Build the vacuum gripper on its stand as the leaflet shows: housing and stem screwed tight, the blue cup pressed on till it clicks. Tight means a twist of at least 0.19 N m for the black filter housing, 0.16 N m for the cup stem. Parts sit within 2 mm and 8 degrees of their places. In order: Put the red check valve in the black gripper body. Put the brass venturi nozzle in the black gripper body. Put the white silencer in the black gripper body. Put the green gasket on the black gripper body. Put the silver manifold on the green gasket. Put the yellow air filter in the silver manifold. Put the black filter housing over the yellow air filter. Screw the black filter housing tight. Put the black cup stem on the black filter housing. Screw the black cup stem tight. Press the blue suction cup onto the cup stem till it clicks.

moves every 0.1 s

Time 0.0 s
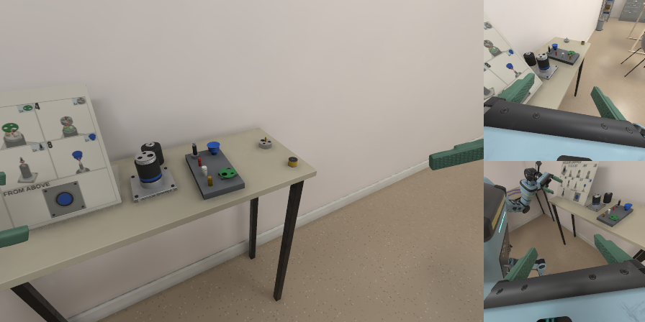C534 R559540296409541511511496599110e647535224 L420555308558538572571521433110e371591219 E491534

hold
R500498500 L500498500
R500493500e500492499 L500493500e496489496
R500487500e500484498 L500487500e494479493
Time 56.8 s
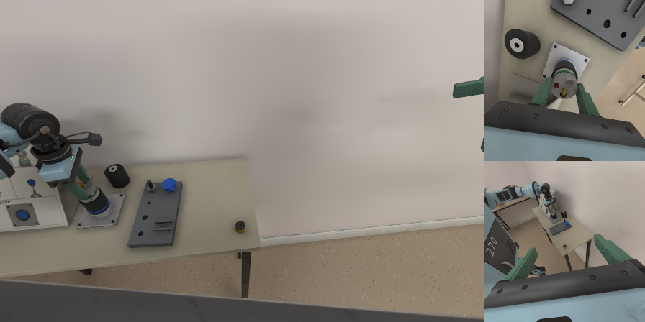C546 R574545312414541532533496594110e643548226 L394624344499600500527500404046e363565274 E504546

L500504500
L500503500
hold
hold
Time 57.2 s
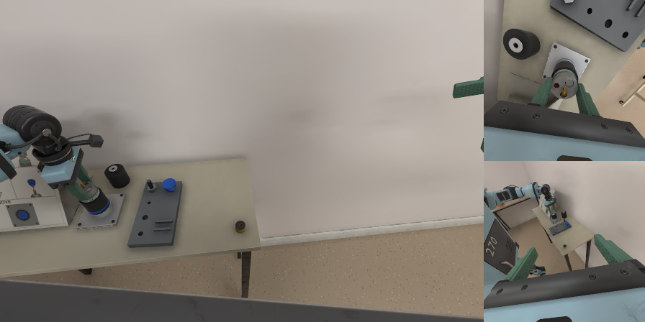C546 R574545312414541532533496594110e643548226 L394625345499600500527501404046e363565274 E504546

L500501500499500499514
L500501500499500499511
hold
hold
hold
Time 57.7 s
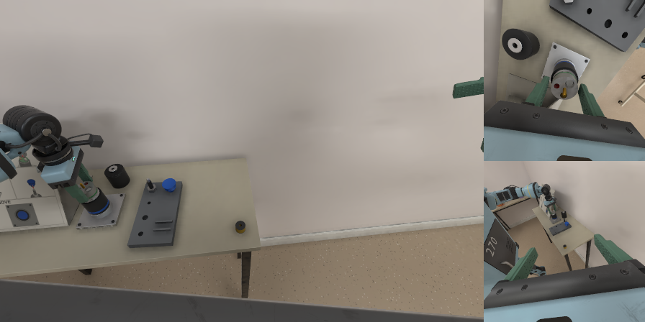C546 R574545312414541532533496594110e643548226 L394625344500600500527500404057e363565274 E504546

L500497500
L500493500
L502487500
L505484499
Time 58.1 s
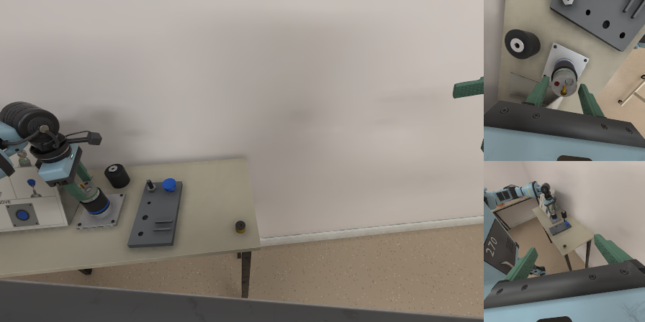C546 R573544312414541532533496594110e643548226 L395623344500600500527500404057e363565274 E504546

L515485498500498498500
L528489497501496497500
L541495495501494496500
L550499493502493495500
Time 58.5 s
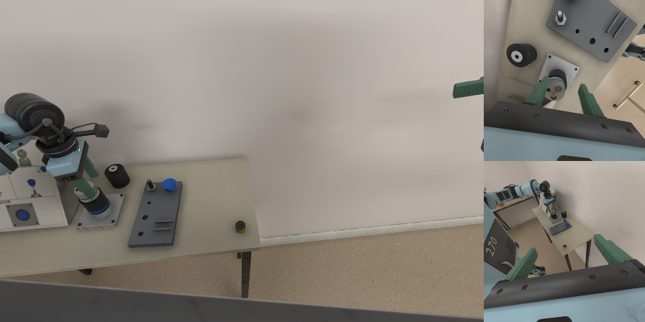C546 R574545312414541532533496594110e643548226 L406618343504600501532500405057e364565276 E504546

L554502492502492494500
L553504492502491494500
L553507493502491494500
L553508493503491494500
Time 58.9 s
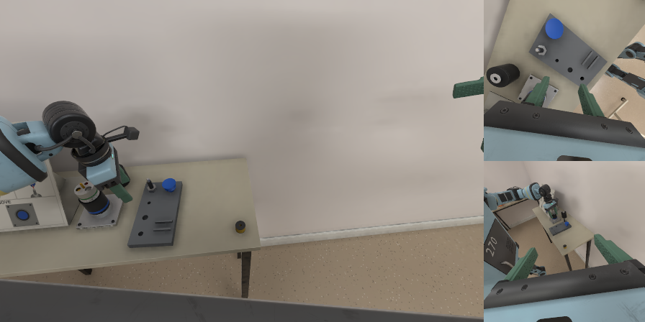C546 R573545312414541532533496594110e643548226 L428619339512599505544499410057e368570280 E504546

L553509493503491494500
L553509493503491494500
L553510493504491494500
L552511493504491494500
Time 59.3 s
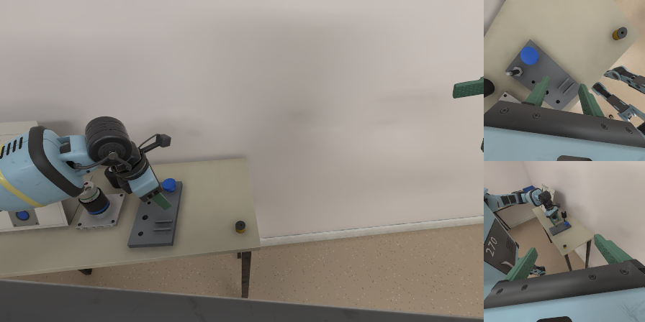C546 R574545312414541532533496594110e643548226 L451623336519597512556500417057e376577286 E504546

L552513493504491494500
L552513494504491495500e528519515
L551513493504491495500
L551514493504492495500
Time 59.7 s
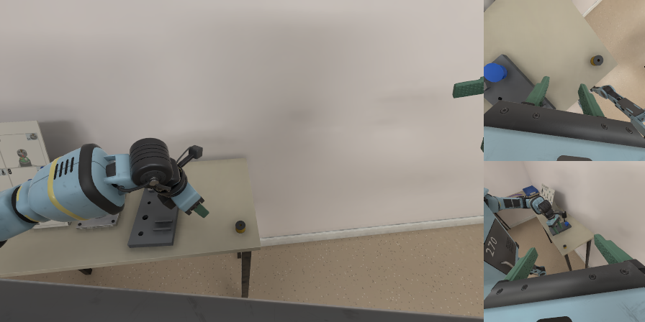C546 R574544312415541532533496594110e643548226 L473629333524595521566499425057e388586293 E504546

L549517493504492496500
L547517494504493496500
L540517495504494497500
L531517496503495498500
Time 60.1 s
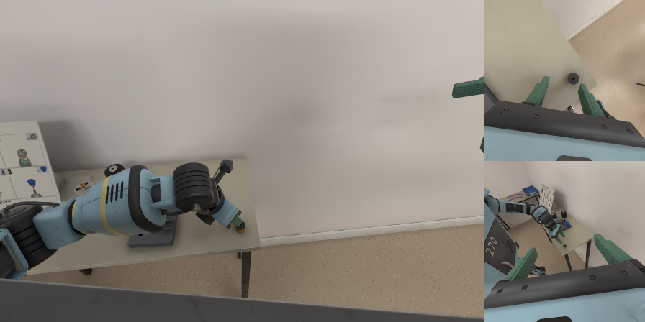C546 R574545312414541532533496594110e643548226 L493636330527592528574499433057e404596295 E504546

L519514497502497498500
L510511498501498499500
L503507500
hold
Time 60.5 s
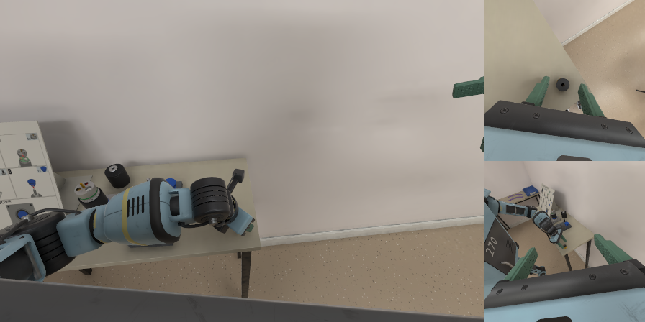C546 R574545312414541532533496594110e643548226 L499641329527591531577499436057e409600295 E504546

L500500500
hold
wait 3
L499505500501500500493
L499510499
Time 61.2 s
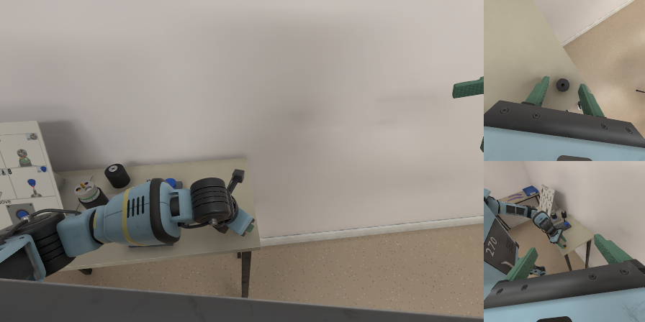C546 R574545312414541532533496594110e643548226 L499642329527591532576499436053e408600294 E504546

L499514498
L499516498501500500500
L499514499
L499510499
